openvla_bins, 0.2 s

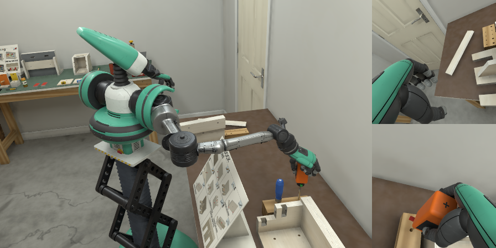R 442 181 1146, 11 78 61, 97 6 -25, 36, tips 15 21 124, 24 72 125, 6 73 125, -10 43 56, -22 42 51. L -109 -187 1761, 14 85 51, -78 41 -47, 47, tips 15 -16 125, 21 -78 125, 4 -78 125, -13 -79 122, -28 -80 109. Base. Camera 971, -8 -88 -48

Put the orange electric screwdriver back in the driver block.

129 135 132 128 128 128 56 128 128 128 128 128 128 128 128 128 128 128 128 128 128 128 128 128 128 128 128 128 127 128 128 128 128 128 128 128 128 128 128 128 128 128 128 128 128 128 128
